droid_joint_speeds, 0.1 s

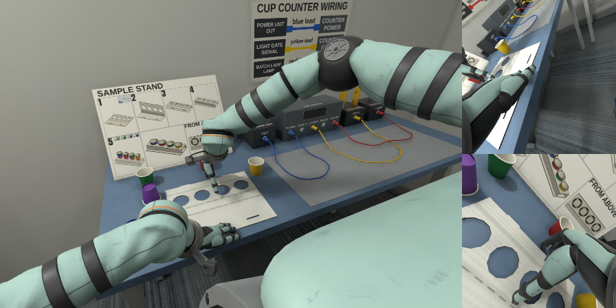R joints 113 13 -122 65 -101 51 -110, 587 48 22, -16 0 -99, 99 -3 -16, 61, tips 13 -11 103, 12 89 104, 5 37 62. L joints 41 62 -55 135 65 -69 55, 351 116 -4, -12 -5 -99, -69 72 5, 26, tips 47 -87 62, 22 -120 81, 4 -131 83. Torso joints 214. Base. Camera 53 185 444, 80 -31 -51, -38 -93 -4

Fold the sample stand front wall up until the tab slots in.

[-0.03, -0.02, 0.00, -0.04, 0.00, 0.00, -0.01, 0.25, 0.000, 0.000, 0.000, 0.000, 0.000, 0.000, 0.000, 0.000, 0.000, 0.00, 0.00, 0.00, 0.00, 0.00, 0.00, 0.00, 0.87, 0.000, 0.000, 0.000, 0.000, 0.000, 0.000, 0.000, 0.001, 0.012, 0.000, 0.000, 0.000, 0.00]
